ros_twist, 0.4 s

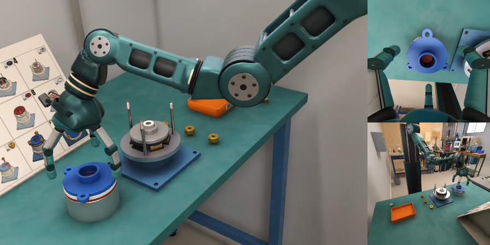R 562 267 973, 1 0 -100, -43 -90 -1, 130, tips 0 -74 153, 63 37 153, -64 37 153. Base. Camera -68 735 1494, 54 -67 -51, -80 -59 -6

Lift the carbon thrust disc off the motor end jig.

twist: {linear: {x: -0.006, y: -0.171, z: 0.091}, angular: {x: 0.01, y: 0.01, z: -0.35}}
gripper: {position: 0.131}
thumb: {thumb_x: 0.000, thumb_y: 0.000, thumb_z: 0.000}
index: {index_x: 0.000, index_y: 0.000, index_z: 0.000}
middle: {middle_x: 0.000, middle_y: 0.000, middle_z: 0.000}
cmd_vel: {linear: {x: 0.000, y: 0.000}, angular: {z: 0.000}}
